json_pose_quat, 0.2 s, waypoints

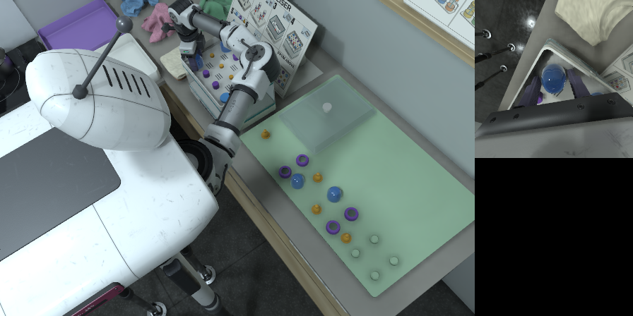R 514 521 173, 1 0 -100, 69 72 1, 53. Base. Camera 175 -487 1261, 19 47 -86, 83 -55 -12
{"arm": {"position": [0.514, 0.521, 0.173], "rotation": [0.002, 0.373, 0.928, 0.003], "gripper": 0.053}, "base": [0.000, 0.000, 0.000]}

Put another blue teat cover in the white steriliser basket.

{"arm": {"position": [0.508, 0.513, 0.213], "rotation": [0.002, 0.372, 0.928, 0.006]}}
